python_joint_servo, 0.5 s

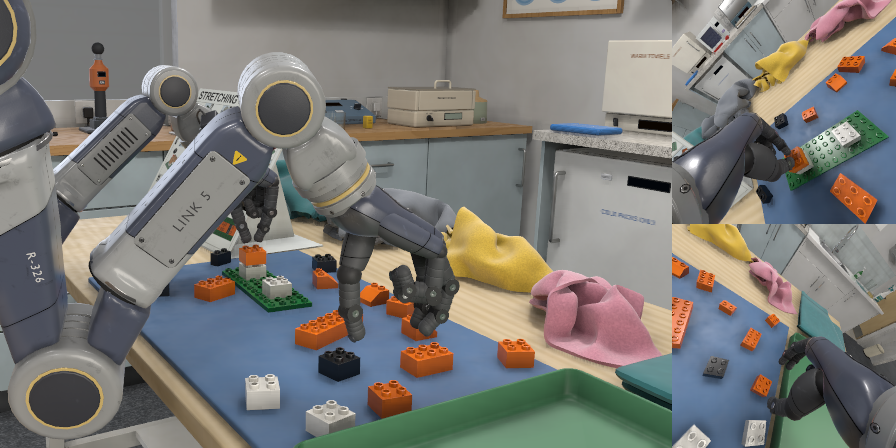R joints -14 20 35 124 -3 -104 -16, 431 -279 98, 0 0 -100, 99 -14 0, 52, tips 15 13 124, 24 80 125, 6 80 125, -10 40 66, -21 40 60. L joints 4 22 -9 111 3 -96 2, 493 168 82, 0 0 -100, -100 7 0, 0, tips 15 -38 125, 16 -56 126, 6 -44 75, -10 -40 66, -21 -39 60. Torso joints 534. Base. Camera 44 -829 338, 50 84 -22, 86 -51 2
right.servo_j([-0.253, 0.348, 0.606, 2.158, -0.044, -1.809, -0.278])
right.gripper.move(0.052)
right.move_thumb(0.015, 0.013, 0.124)
right.move_index(0.024, 0.080, 0.125)
right.move_middle(0.006, 0.080, 0.125)
right.move_ring(-0.010, 0.040, 0.066)
right.move_little(-0.021, 0.040, 0.060)
left.servo_j([0.068, 0.393, -0.150, 1.941, 0.051, -1.682, 0.039])
left.gripper.move(0.000)
left.move_thumb(0.015, -0.038, 0.125)
left.move_index(0.016, -0.056, 0.126)
left.move_middle(0.006, -0.044, 0.075)
left.move_ring(-0.010, -0.040, 0.066)
left.move_little(-0.021, -0.039, 0.060)
torso.move(0.534)
base.move(0.000, 0.000, 0.000)

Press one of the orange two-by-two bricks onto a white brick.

right.servo_j([-0.253, 0.349, 0.605, 2.156, -0.045, -1.808, -0.278])
right.move_middle(0.006, 0.079, 0.125)
right.move_little(-0.021, 0.039, 0.060)
left.servo_j([0.070, 0.362, -0.151, 1.928, 0.047, -1.638, 0.035])
